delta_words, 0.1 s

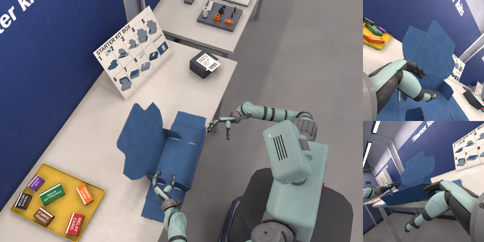R 186 1305 706, -35 23 -91, -92 -25 30, 81, tips 13 -11 103, 18 89 104, 4 89 105. L -61 1227 463, 29 11 95, 96 -6 -29, 47, tips 13 -9 105, 18 -69 106, 4 -69 105. Base. Camera 2137, 0 86 51, 100 0 0

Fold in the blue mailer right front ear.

R right 0t501500500i500501500m500500500 L left 12 down 2 away 7 ccw 1 tipright 2 open 1t500501500i500499500m500500500
